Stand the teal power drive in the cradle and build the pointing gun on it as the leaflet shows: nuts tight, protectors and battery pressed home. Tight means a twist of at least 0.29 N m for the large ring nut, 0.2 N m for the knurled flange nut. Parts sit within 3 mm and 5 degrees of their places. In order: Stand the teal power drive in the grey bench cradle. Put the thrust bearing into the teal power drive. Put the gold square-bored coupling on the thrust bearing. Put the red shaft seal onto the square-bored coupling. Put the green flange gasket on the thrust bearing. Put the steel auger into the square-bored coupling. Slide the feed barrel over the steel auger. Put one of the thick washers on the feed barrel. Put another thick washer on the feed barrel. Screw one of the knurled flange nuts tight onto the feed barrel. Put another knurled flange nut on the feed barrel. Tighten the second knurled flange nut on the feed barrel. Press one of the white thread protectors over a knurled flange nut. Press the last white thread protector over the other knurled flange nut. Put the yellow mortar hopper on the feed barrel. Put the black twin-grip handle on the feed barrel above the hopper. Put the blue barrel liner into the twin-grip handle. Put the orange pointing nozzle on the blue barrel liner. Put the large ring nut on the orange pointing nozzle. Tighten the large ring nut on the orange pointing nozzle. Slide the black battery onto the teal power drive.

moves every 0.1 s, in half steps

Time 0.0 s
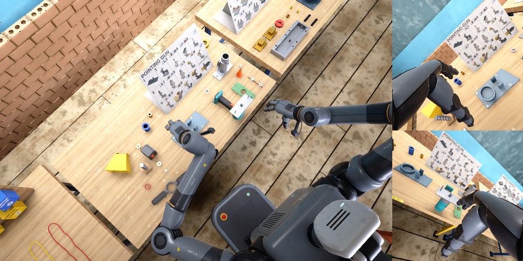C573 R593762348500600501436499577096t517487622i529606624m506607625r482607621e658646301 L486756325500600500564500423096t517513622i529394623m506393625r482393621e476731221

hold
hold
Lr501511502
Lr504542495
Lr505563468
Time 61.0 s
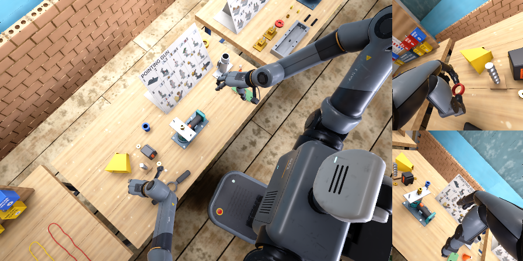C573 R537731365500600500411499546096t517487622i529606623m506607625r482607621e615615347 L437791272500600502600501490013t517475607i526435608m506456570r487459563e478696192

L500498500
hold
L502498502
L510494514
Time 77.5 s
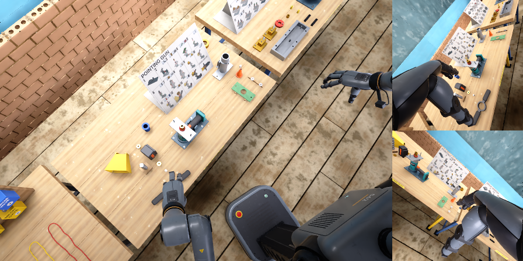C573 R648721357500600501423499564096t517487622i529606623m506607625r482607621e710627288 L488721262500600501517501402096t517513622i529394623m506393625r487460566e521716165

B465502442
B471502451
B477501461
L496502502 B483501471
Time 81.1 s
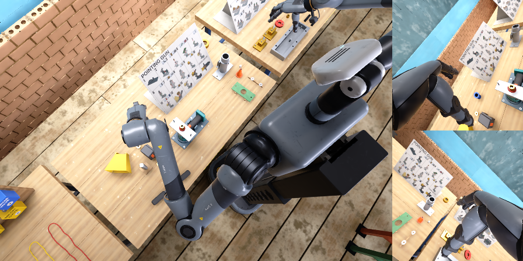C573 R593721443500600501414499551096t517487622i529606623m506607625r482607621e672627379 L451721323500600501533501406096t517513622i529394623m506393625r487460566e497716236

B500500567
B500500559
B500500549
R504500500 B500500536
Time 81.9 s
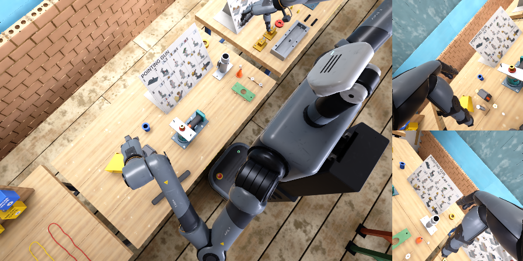C573 R566721441500600501406500534096t517487622i529606623m506607625r482607621e652627394 L449721296499600501551501414096t517513622i529394623m506393625r487460566e514716217

hold
hold
hold
hold
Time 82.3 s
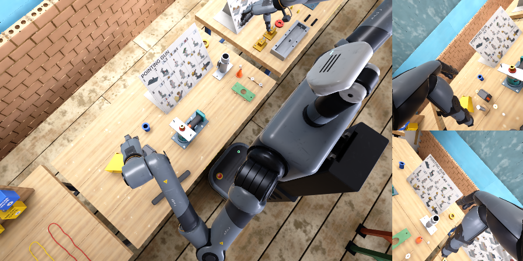C573 R566721441500600501406500534096t517487622i529606623m506607625r482607621e653627394 L449721296500600501551501414096t517513622i529394623m506393625r487460566e513716217

hold
hold
L500500500
hold
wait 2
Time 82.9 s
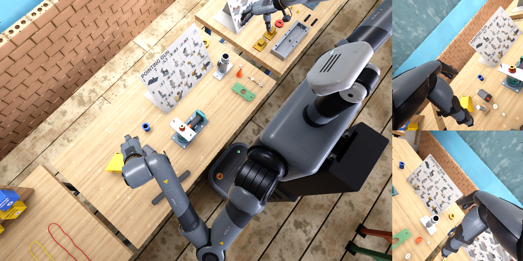C573 R566721441500600501406500534096t517487622i529606623m506607625r482607621e653627394 L449721296499600501551501414096t517513622i529394623m506393625r487460566e514716217

hold
hold
hold
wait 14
L506504514500504500500t500490502i500503501m500504500
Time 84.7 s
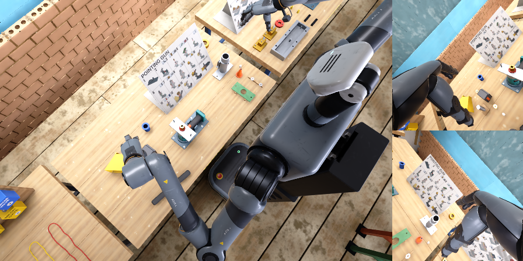C573 R566721441500600501406500534096t517487622i529606623m506607625r482607621e653627394 L449721297499600501551501414096t517512622i529394623m506393625r487460566e514716217

L516508532500506500500t500488502i499508501m500509500
L528512556500512500500i499511501m500512500
L538518576500516500500t500494500i499506500m500510500
L544522588500520500500i500505500m500505500
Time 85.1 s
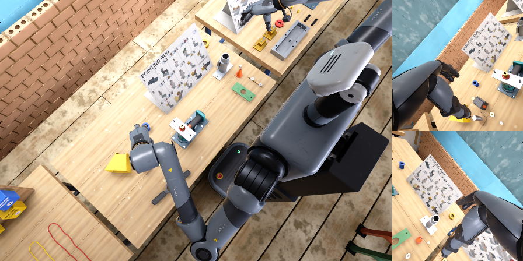C573 R566721441500600501406500534096t517487622i529606623m506607625r482607621e653627394 L456724310500600501542501409078t517500623i528405625m506406625r487460566e509716219

L548522592500520500500t500496500i500501500m500501500
L550522594500520500500t500500501i500502500m500501500
L548522594502522500500t500501500
L548522594502522500500
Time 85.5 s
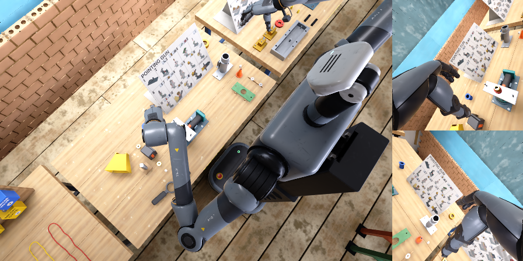C573 R566721441500600501406500534096t517487622i529606623m506607625r482607621e653627394 L466729331500600500526500404076t517499624i528407625m506407625r487460566e500716228

L548522594502520500500
L548522594502520500500e468520572
L550524596502522500500e474522580
L550524596502522500500
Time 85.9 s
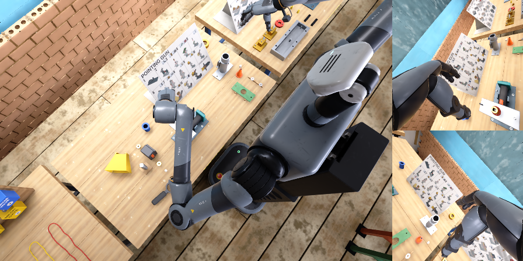C573 R566721441500600501406500534096t517487622i529606623m506607625r482607621e653627394 L477734352500600500511500401076t517500623i528407625m506407625r487460566e492719243

L550522594502522500500
L554522592502522500500
L560524590502522500500
L568526582502522500500
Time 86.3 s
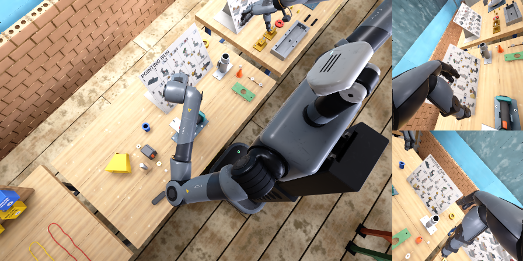C573 R566721441500600501406500534096t517487622i529606623m506607625r482607621e653627394 L489740372500600500494500400076t517500623i528407625m506407625r487460566e488722261

L574526576502522500500
L578526570500522500500
L584526562500522498500
L590526554502522498500
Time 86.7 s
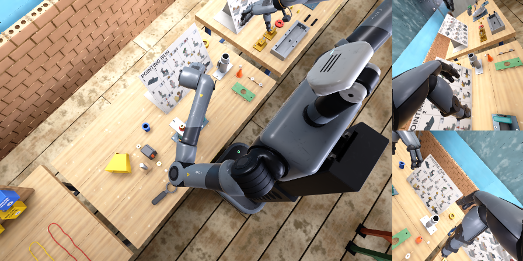C573 R566721441500600501406500534096t517487622i529606623m506607625r482607621e653627394 L506746387500600500477500403076t517500623i528407625m506407625r487460566e489724277

L594528546502522500500
L598528538502522500500
L600528532502520500500
L600526532502520500500
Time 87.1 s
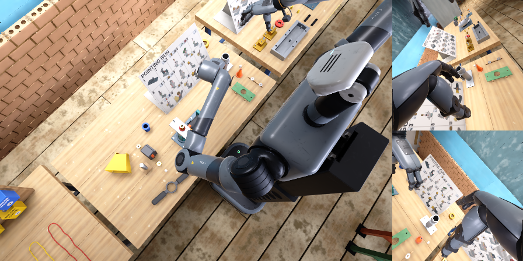C573 R566721441500600501406500534096t517487622i529606623m506607625r482607621e653627394 L528752395500600500462500408076t517500623i528407625m506407625r487460566e495726288

L600526530500522500500
L600526530500522500500
L600526530502520498500e520488552
L598526530502520498500e518484554
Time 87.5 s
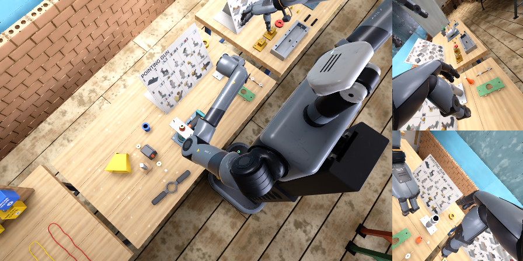C573 R566721441500600501406500534096t517487622i529606623m506607625r482607621e653627394 L550758402500600500447500415076t517500623i528407625m506407625r487460566e501725300

L594526528500520500500
L584522524500516500500
L570518520502514498500
L550514514502510498500
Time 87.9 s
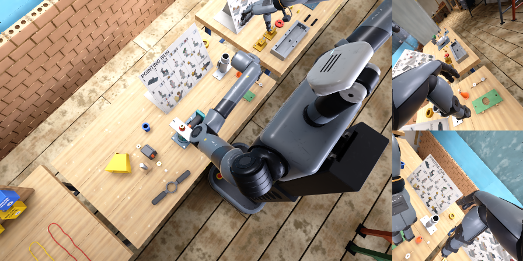C573 R566721441500600501406500534096t517487622i529606623m506607625r482607621e653627394 L567763408500600500437500422076t517500623i528407625m506407625r487460566e508723311

L532508508502506500500
L514504504500504500500
hold
hold
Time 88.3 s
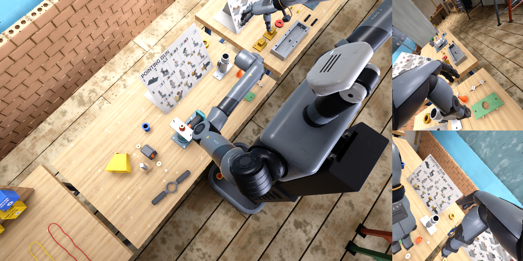C573 R566721441500600501406500534096t517487622i529606623m506607625r482607621e653627394 L570763409500600500435500424076t517500623i528407625m506407625r487460566e511723313

hold
R500502500 L500502498
R500510500e500510500 L500510498e500510498
R500520500e500522500 L500520500e500522498
R500532500e500532498 L500532500e500534500
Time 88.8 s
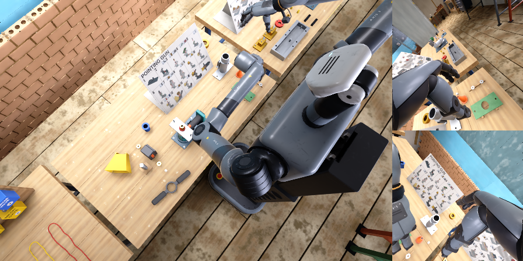C573 R566724441500600501406500534096t517487622i529606623m506607625r482607621e653630394 L570766408500600500435500424076t517500623i528407625m506407625r487460566e511725313

R500542500e500540500 L500540500e500540500
R500550500e500546504 L500550500e500544498
R500550500e500546506 L500552500e500544498
R500544500e500542502 L500544500e500542498
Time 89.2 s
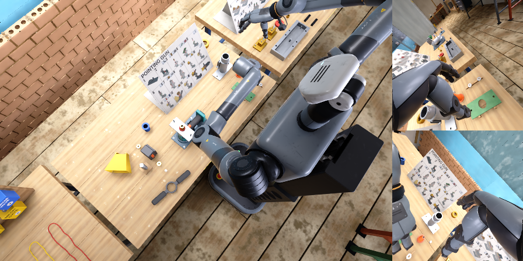C573 R566734441500600501406500534096t517487622i529606623m506607625r482607621e653639395 L570776409501600500435501424076t517500623i528407625m506407625r487460566e511734313

R500540498e500540500 L500540500e500542500
R500540498e500540500 L500540500e500542500
R500540500e500540500 L500540500e500542498
R500542500e500542502 L500542500e500542498
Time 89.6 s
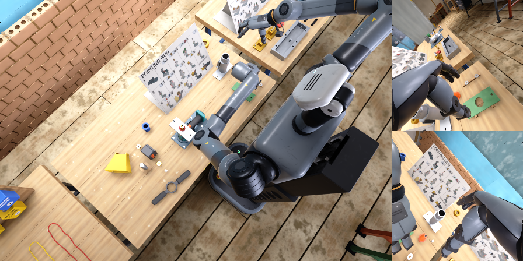C573 R566743441500600501406500534096t517487622i529606623m506607625r482607621e652648395 L570785409501600500435501424076t517500623i528407625m506407625r487460566e511744313

R500540500e500540500 L500540500e498540500
R500538500e500540500 L500538500e498540500
R500540498e500540500 L498540500e498540498
R498540498e500540500 L498540498e500542498
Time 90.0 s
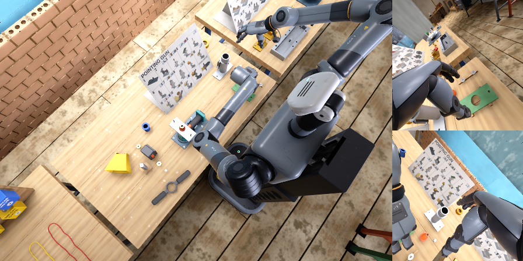C573 R566752441500600501406500534096t517487622i529606623m506607625r482607621e653657395 L570795409501600500435501424076t517500623i528407625m506407625r487460566e511752313

R500540500e500540500 L500540498e498542498
R500540500e500542500 L500540500e500542500
R500540500e500540500 L500540500e500540500
R500540500e500540500 L500540500e500540500
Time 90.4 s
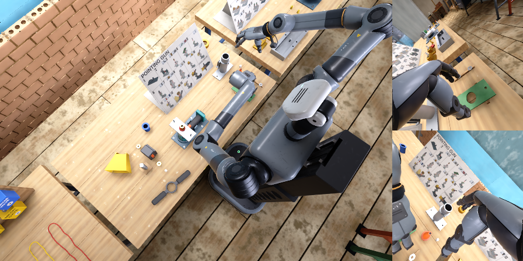C573 R566761441500600501406500534096t517487622i529606623m506607625r482607621e652666395 L570804409500600500435500424076t517500623i528407625m506407625r487460566e511762312

R500538500e500540500 L500538500e498540500
R500536498e500540498 L500536500e498540500
R500528500e500536494 L500530500e498538500
R500518500e500524494 L500518500e498528500
